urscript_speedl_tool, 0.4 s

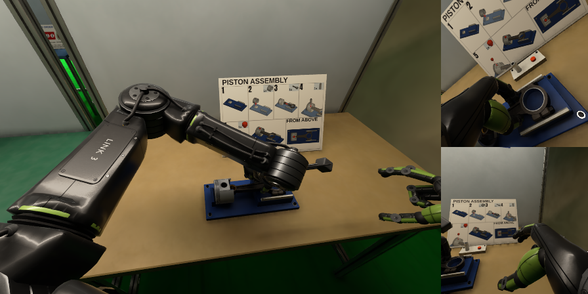R 367 334 222, -52 66 54, 35 -41 84, 86, tips 15 -4 125, 24 97 126, 6 97 126, -10 40 66, -21 39 59. L 123 441 326, 1 100 1, 15 1 -99, 19, tips 15 -29 124, 24 -63 125, 7 -63 125, -10 -43 56, -22 -42 51. Base. Head 18 41. Camera 500, 0 66 75, 100 0 0

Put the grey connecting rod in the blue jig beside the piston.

speedl(in_tool([0.000, 0.000, 0.000, 0.00, 0.00, 0.00]), a=5) # right
rq_move(27) # right
set_thumb([0.000, 0.000, 0.000]) # right
set_index([0.000, 0.000, 0.000]) # right
set_middle([0.000, 0.000, 0.000]) # right
set_ring([0.000, 0.000, 0.000]) # right
set_little([0.000, 0.000, 0.000]) # right
speedl(in_tool([-0.016, -0.002, 0.000, 0.00, 0.00, 0.00]), a=5) # left
rq_move(244) # left
set_thumb([0.000, 0.000, 0.000]) # left
set_index([0.000, 0.000, 0.000]) # left
set_middle([0.000, 0.000, 0.000]) # left
set_ring([0.000, 0.000, 0.000]) # left
set_little([0.000, 0.000, 0.000]) # left
set_base([0.000, 0.000, 0.000])
set_head([0.00, 0.00])
